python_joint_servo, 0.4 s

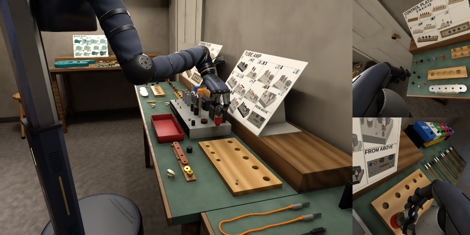R joints 0 32 -2 98 -5 -104 100, 395 -486 150, 1 0 -100, -18 -98 0, 20, tips 16 29 124, 23 64 125, 6 64 125, -10 42 56, -22 41 51. L joints 33 74 -18 129 63 -84 43, 459 329 454, 0 0 -100, -100 0 0, 96, tips 15 12 123, 21 -106 124, 4 -106 125, -13 -107 122, -28 -104 102. Torso joints 930. Base. Camera -291 -955 450, 64 66 -38, 72 -69 0
right.servo_j([-0.007, 0.560, -0.028, 1.714, -0.080, -1.812, 1.740])
right.gripper.move(0.020)
right.move_thumb(0.016, 0.029, 0.124)
right.move_index(0.023, 0.064, 0.125)
right.move_middle(0.006, 0.064, 0.125)
right.move_ring(-0.010, 0.042, 0.056)
right.move_little(-0.022, 0.041, 0.051)
left.servo_j([0.573, 1.285, -0.311, 2.257, 1.104, -1.469, 0.745])
left.gripper.move(0.096)
left.move_thumb(0.015, 0.012, 0.123)
left.move_index(0.021, -0.106, 0.124)
left.move_middle(0.004, -0.106, 0.125)
left.move_ring(-0.013, -0.107, 0.122)
left.move_little(-0.028, -0.104, 0.102)
torso.move(0.930)
base.move(0.000, 0.000, 0.000)

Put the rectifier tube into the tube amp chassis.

right.servo_j([0.104, 0.447, -0.166, 1.763, -0.174, -1.985, 1.788])
right.gripper.move(0.005)
right.move_thumb(0.018, 0.061, 0.110)
right.move_index(0.021, 0.049, 0.119)
right.move_middle(0.006, 0.048, 0.118)
right.move_ring(-0.010, 0.042, 0.057)
right.move_little(-0.021, 0.041, 0.052)
left.servo_j([0.575, 1.284, -0.310, 2.257, 1.106, -1.471, 0.745])
